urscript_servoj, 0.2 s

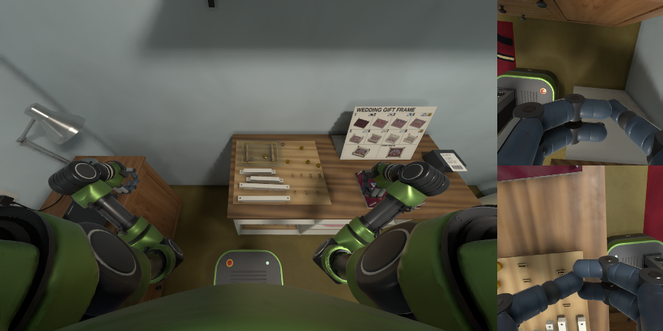R joints 47 6 131 29 -104 149, 396 -472 1002, 0 0 -100, -100 1 0, 0, tips 0 -6 128, 12 3 130, -12 4 130. L joints 47 6 130 29 -104 149, 401 469 1003, 0 0 -100, 100 0 0, 0, tips 0 34 145, 12 16 123, -12 16 123. Torso joints 632. Base. Head 0 57. Camera 120 0 1625, 53 0 -85, 0 -100 0
servoj([0.8249, 0.1044, 2.2808, 0.5074, -1.8177, 2.5980]) # right
rq_move(255) # right
set_thumb([0.000, -0.006, 0.128]) # right
set_index([0.012, 0.003, 0.130]) # right
set_middle([-0.012, 0.004, 0.130]) # right
servoj([0.8136, 0.1084, 2.2758, 0.5084, -1.8115, 2.6014]) # left
rq_move(254) # left
set_thumb([0.000, 0.034, 0.145]) # left
set_index([0.012, 0.016, 0.123]) # left
set_middle([-0.012, 0.016, 0.123]) # left
set_torso([0.632])
set_base([0.000, 0.000, 0.0000])
set_head([-0.0016, 1.0011])

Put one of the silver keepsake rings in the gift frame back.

set_thumb([0.000, -0.005, 0.127]) # right
set_index([0.012, 0.001, 0.129]) # right
set_middle([-0.012, 0.003, 0.129]) # right
servoj([0.8146, 0.1080, 2.2755, 0.5089, -1.8113, 2.6006]) # left
set_index([0.012, 0.018, 0.117]) # left
set_middle([-0.012, 0.018, 0.117]) # left
